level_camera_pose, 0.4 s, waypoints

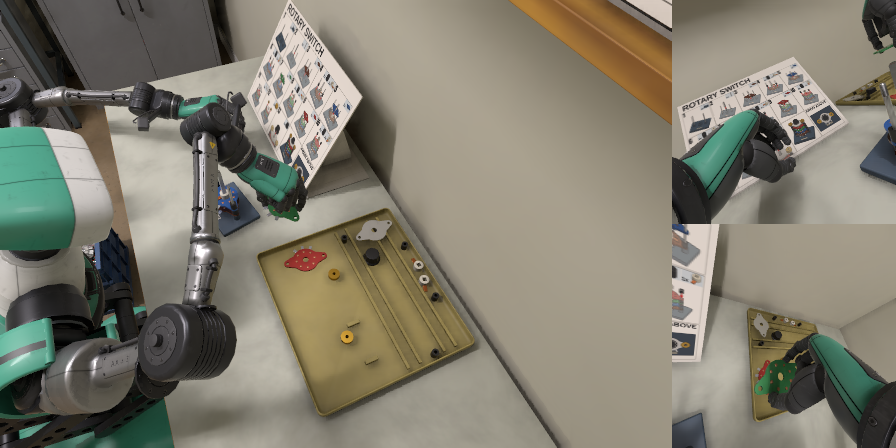R -89 650 504, 0 100 0, 99 0 -16, 33, tips 15 13 125, 15 78 125, 6 45 63, -10 43 56, -22 42 51. L -236 729 778, 64 75 -16, -77 63 -14, 20, tips 15 -30 124, 21 -64 125, 4 -65 125, -12 -65 122, -27 -67 109. Base. Camera 806, 2 82 58, 100 -2 0
R478663376500600500599500484033t500500500i500500500m500500500r500500500l500500500 L441682445564575484423563486020t500500500i500500500m500500500r500500500l500500500 B500500500

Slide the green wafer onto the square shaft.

R445660399500600500597500475018t501513499i501488499
